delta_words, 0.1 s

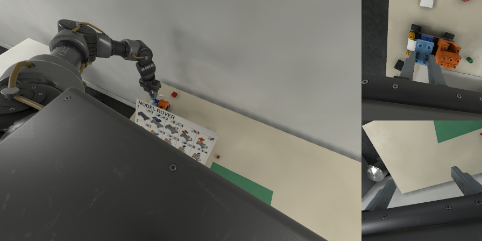R 568 280 -57, 0 100 0, -85 0 53, 110. L -168 703 552, 0 100 -1, 91 -1 -43, 24. Base. Head 32 62. Camera 830, 0 88 47, 100 0 0

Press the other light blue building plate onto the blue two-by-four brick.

R right 0 L right 15 down 34 away 7 tipaway 1 close 14 B500500500
